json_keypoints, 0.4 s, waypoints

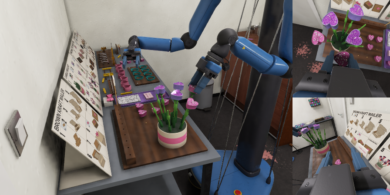R 593 -235 260, 42 86 -29, 90 -44 0, 57. L 438 140 252, 55 -7 -83, -12 -99 1, 42. Base. Camera 899 829 660, -30 -83 -48, -93 37 -6
{"right": {"points": [542.8, -338.0, 294.7, 558.9, -218.0, 260.0, 627.9, -252.0, 259.8]}, "left": {"points": [372.0, 148.9, 351.6, 434.4, 109.6, 252.0, 441.8, 170.9, 251.6]}, "base": [0.0, 0.0, 0.000]}

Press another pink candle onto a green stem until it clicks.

{"right": {"points": [542.9, -338.0, 294.7, 559.0, -218.0, 260.0, 628.0, -251.9, 259.7]}, "left": {"points": [374.6, 149.0, 344.7, 437.5, 114.7, 245.1, 443.7, 166.1, 244.8]}, "base": [-0.1, 0.0, 0.000]}
